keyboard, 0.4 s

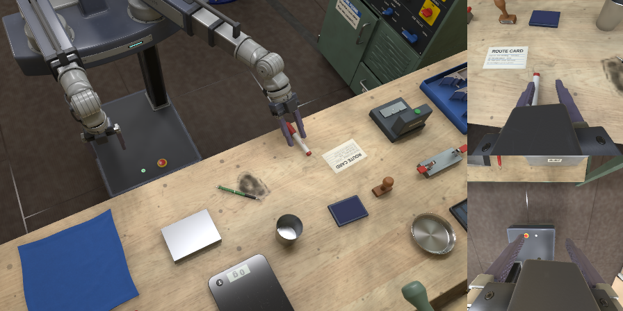R -367 1070 635, 0 100 0, -93 0 -37, 80. L 216 1012 651, 39 75 -53, -80 0 -60, 40. Camera 1072, 2 86 50, 100 -2 0

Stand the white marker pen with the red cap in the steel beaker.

R> a1 r1 L> d1 f10 w49 i3 e6 j2
